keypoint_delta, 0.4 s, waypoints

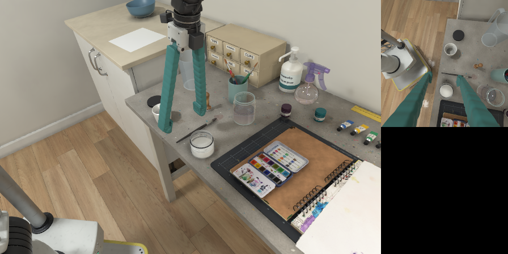R -79 524 656, -15 99 7, 78 7 62, 112. Camera 643, -7 66 75, 99 10 0

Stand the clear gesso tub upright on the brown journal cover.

R525522475535509475510495503
